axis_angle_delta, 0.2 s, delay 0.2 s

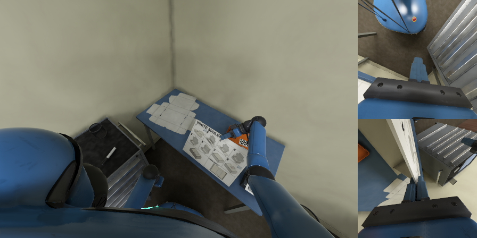R 606 -122 256, -17 65 -74, -79 36 50, 7. L 237 207 125, 0 0 -100, 0 100 0, 0. Base. Camera 104 23 964, 61 19 -77, 30 -95 0

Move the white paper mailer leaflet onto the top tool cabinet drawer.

right position: 0.1 0.4 1.9; rotation: 0.81 -0.57 -0.13 0.1; gripper: 0.0
left position: 0.0 0.0 0.0
